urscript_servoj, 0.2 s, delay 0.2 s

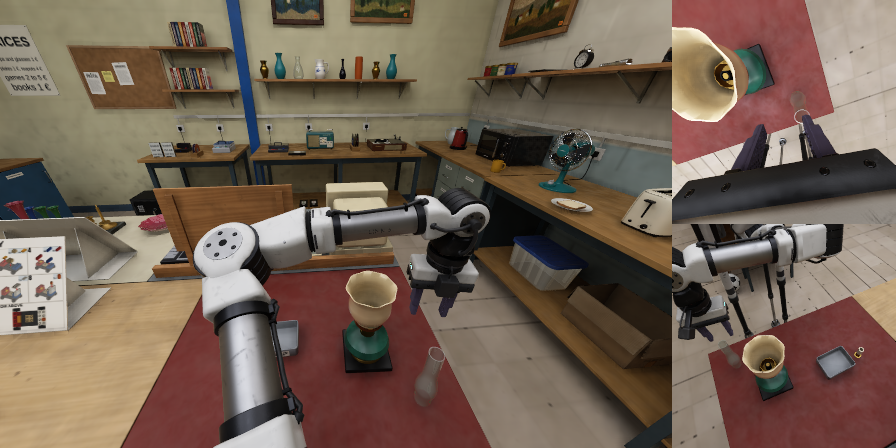R joints -24 107 76 113 -111 -98 -82, 588 -240 1100, 1 4 -100, -18 -98 -5, 50. Torso joints 679. Base. Camera 260 -10 1497, 87 -10 -49, -11 -99 0
servoj([-0.4187, 1.8700, 1.3226, 1.9694, -1.9321, -1.7178, -1.4249])
rq_move(139)
set_torso([0.679])
set_base([0.000, 0.000, 0.0000])

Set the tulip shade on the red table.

servoj([-0.4599, 1.8402, 1.3459, 1.8568, -1.8438, -1.7820, -1.0616])
rq_move(157)
set_torso([0.681])
